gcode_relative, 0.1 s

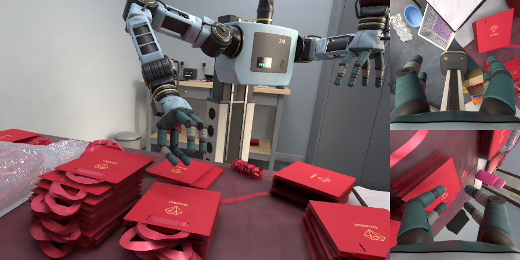R 444 -525 877, 72 4 -69, 63 37 68, 34, tips 19 -25 131, 19 25 131, -19 25 131, -19 -25 131. L 475 -14 1038, 0 0 -100, 0 -100 0, 112, tips 19 66 131, 19 -66 131, -19 -66 131, -19 66 131. Camera 893 -769 1057, -84 48 -25, 48 87 6

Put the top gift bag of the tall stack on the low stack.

T1 G91 G1 X-6.4 Y-1.5 Z2.2 A2.1 B-4.5 C-5.8 S33.8
